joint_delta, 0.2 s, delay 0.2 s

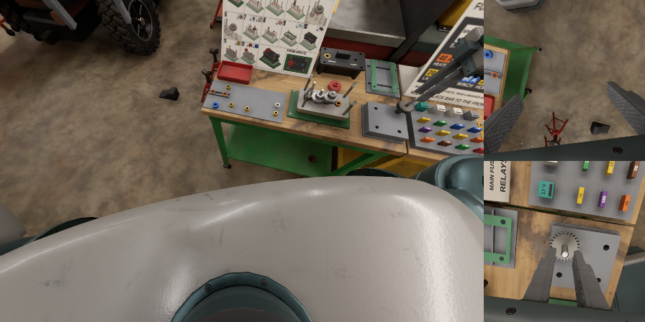R joints 79 96 -78 99 91 -91 -63, 404 -684 122, 0 0 -100, -92 40 0, 26. L joints 107 39 -89 84 -78 103 -133, 657 267 294, 0 0 -100, 0 100 0, 128. Torso joints 678. Head -10 69. Camera 109 -11 550, 35 -6 -93, -17 -98 0

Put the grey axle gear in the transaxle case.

R467499469499493564500500
